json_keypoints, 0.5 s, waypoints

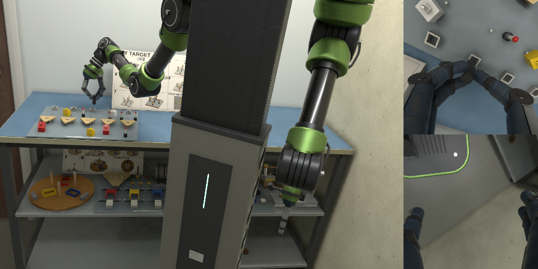R 129 -220 758, 21 0 -98, 98 0 21, 126, tips 0 -75 146, 12 74 147, -12 74 147. L 321 749 935, 0 0 -100, -80 60 0, 6, tips 0 12 145, 12 -13 147, -12 -10 146. Base. Camera -948 -214 1509, 86 28 -42, 36 -93 12
{"right": {"points": [103.9, -219.5, 875.7, 57.1, -219.9, 743.2, 200.1, -219.3, 773.2], "thumb": [0.0, -74.9, 145.6], "index": [11.5, 73.7, 146.7], "middle": [-11.5, 73.7, 146.7]}, "left": {"points": [320.9, 749.1, 1054.7, 310.8, 756.6, 934.7, 331.4, 741.2, 934.8], "thumb": [0.0, 11.7, 144.7], "index": [11.5, -12.6, 146.5], "middle": [-11.5, -9.7, 145.8]}, "base": [0.0, 0.0, 0.000]}

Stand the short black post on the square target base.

{"right": {"points": [104.2, -219.8, 875.6, 57.2, -220.0, 743.2, 200.2, -219.6, 773.1], "index": [11.5, 73.6, 146.8], "middle": [-11.5, 73.6, 146.8]}, "left": {"points": [377.4, 634.8, 1074.0, 369.9, 641.4, 954.0, 382.7, 626.1, 954.0], "thumb": [0.0, 3.6, 141.7], "index": [11.5, -2.6, 142.5], "middle": [-11.5, -5.7, 143.7]}, "base": [-0.2, 0.0, 0.000]}
